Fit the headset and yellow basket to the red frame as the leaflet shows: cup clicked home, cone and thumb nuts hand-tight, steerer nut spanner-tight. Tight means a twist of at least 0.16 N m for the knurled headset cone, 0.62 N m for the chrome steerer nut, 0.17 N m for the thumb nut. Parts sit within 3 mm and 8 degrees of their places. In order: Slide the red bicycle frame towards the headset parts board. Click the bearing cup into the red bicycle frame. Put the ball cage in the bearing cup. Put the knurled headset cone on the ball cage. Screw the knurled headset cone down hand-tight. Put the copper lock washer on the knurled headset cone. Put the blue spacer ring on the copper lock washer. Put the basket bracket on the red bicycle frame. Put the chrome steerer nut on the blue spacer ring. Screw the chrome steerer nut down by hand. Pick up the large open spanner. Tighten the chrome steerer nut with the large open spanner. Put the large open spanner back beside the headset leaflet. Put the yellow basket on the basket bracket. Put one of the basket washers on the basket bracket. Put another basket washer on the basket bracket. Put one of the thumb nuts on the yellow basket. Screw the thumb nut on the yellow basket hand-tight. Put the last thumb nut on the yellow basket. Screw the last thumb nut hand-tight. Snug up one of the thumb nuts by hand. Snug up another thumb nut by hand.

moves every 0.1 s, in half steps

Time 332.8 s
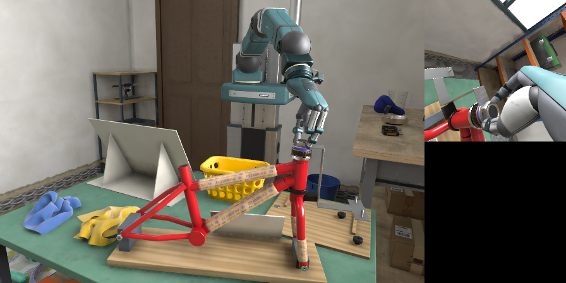C515 R549540420485599496525500403016t510524625i515565625m507545566e542466534

R494500499503510493500
R494502499502514491500t512532489i503475491m500500499
R494502499502516489500
R492502500504516489500t514533488i504474490m500500499
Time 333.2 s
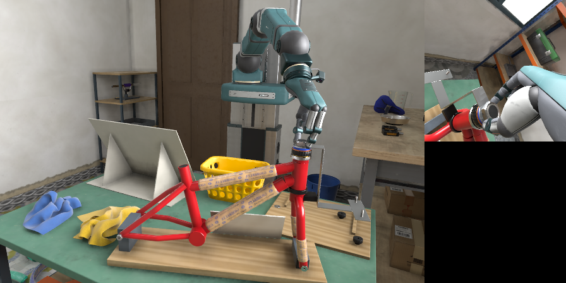C515 R549540420490599497517499402016t508525624i515566625m507545565e542466534

R490500500504516489500t516534487i505473489m500500499
R492502500502514491500
Rt514534487i500471488m500500499
R500502500
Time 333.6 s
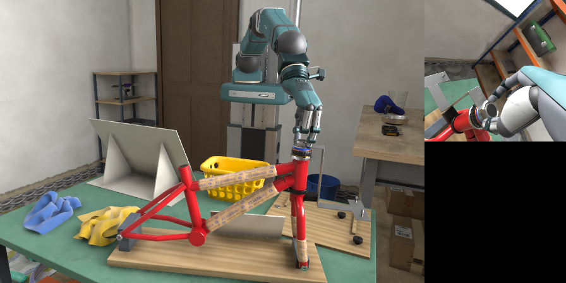C515 R549540420496600499509499400015t509525624i519565625m507545564e541466534

Rt517534487
R492502500t520535487i504473489
R490502500504504497500t522533488i504476491
R490502500503510495500
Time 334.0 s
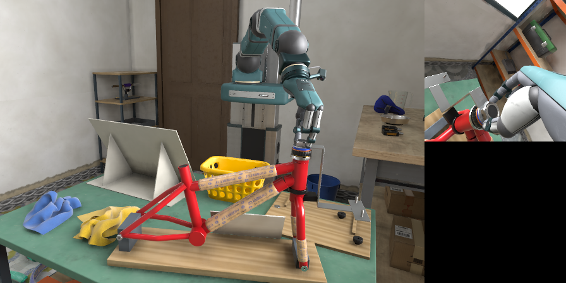C515 R549540420496600499509499400015t509525624i518566625m507545563e542466534

R494504499502512491500t519532488i501475490
R492502500502514491500
R490502500502514491500
R490502500502514491500i503475491
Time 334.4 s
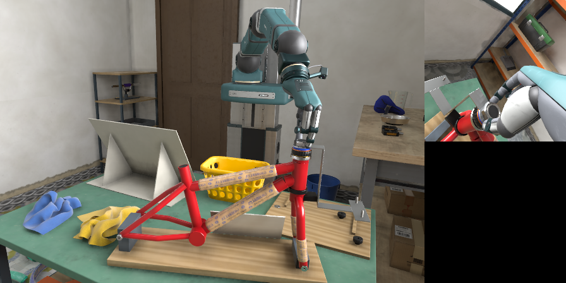C515 R549540420501600500502500400016t512524625i516566625m507545563e542466534

R488504501501512494500
R484502501501508496500t491521492i505472489
R485502507t489500501i503481492
Rt491494504i502486494
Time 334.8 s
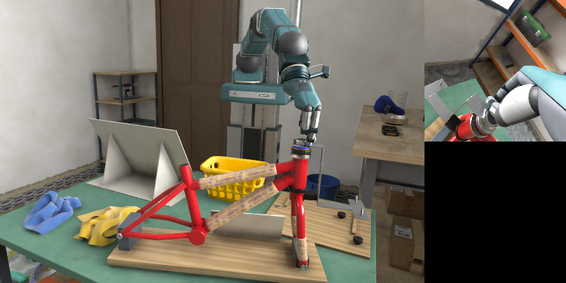C515 R550540419505600499497499400000t526554614i517557623m507544563e541466534

R498498502500500500500t492492505i502489496 B500500500
Ri502489496
hold
Rt492491504i501491496m500501500
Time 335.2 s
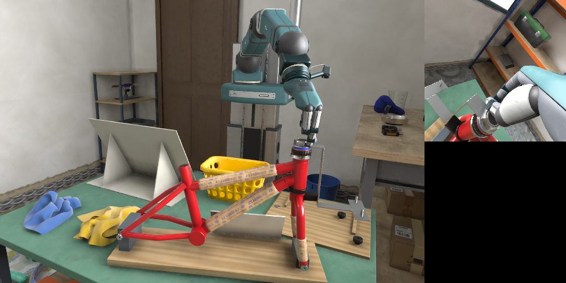C515 R550540418505600499497499400000t525553616i516556623m507544563e542467534

Rt492494504i502488496
Rt493495504
R495494507t493492505i502490497m500500502
R495490507t491485506i500498499m500498504
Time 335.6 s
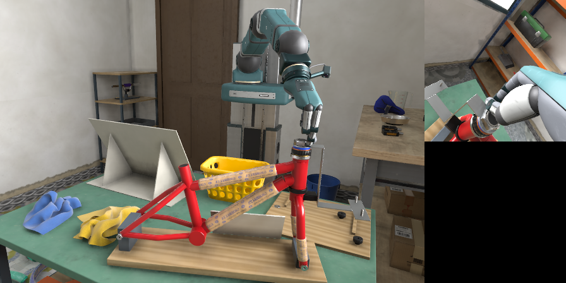C515 R550540418505600499497499400000t525553617i516556624m507545564e542467534

R495484507t490473507i499511501m500497507
R495480507t491478507i499506501m500499506
R495484505t493468505i499518501
R498488498t497479502i499515501m500500502
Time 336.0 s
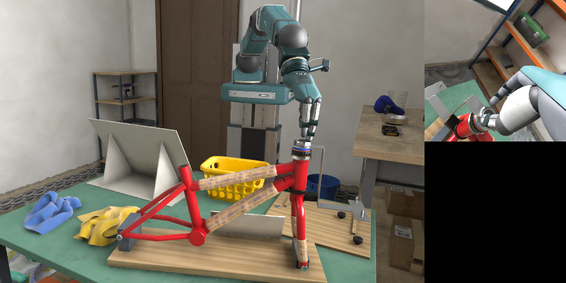C515 R550536419505600499497499400011t516529624i515566625m507543570e541465535

Rt499487500m499500502
R500496500i500504500m499500504
Rt501500500
hold
hold
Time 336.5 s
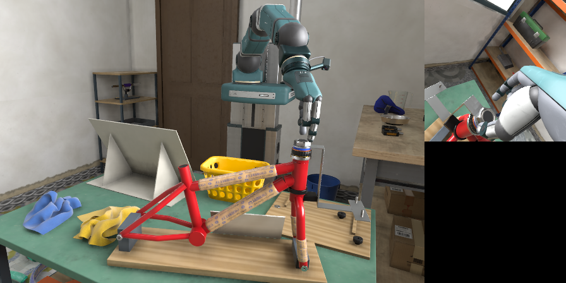C515 R550535419505600499497499400029t515516624i515577626m506543574e541465535

hold
R520494496496496501500i500501500
R545488489492490502500t500498500i500502500
R572488483491484504500
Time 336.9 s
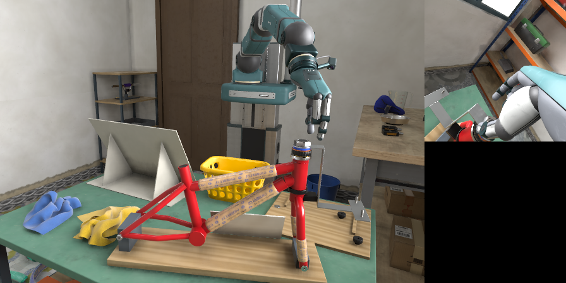C515 R554534418504600497500497400030t515516625i515578626m506543574e543465535

R586496480489482504500t500497500i500502500
R582526481489482504500
R570558483488484502500t500499500
R547586488492490502500
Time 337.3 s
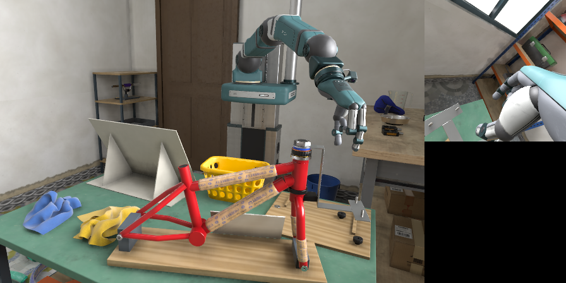C515 R572541413502599489514489402033t515513625i515580626m506543574e550473533

R521596494
R506602499
R502594500
R500576502
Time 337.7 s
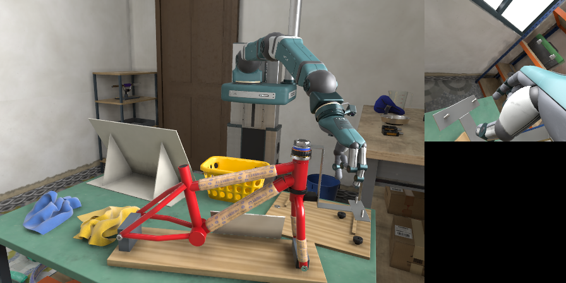C515 R573561413502599488515488402033t515513625i515580626m506543574e551485530

R500552500
R500528500
R500510500
hold
hold
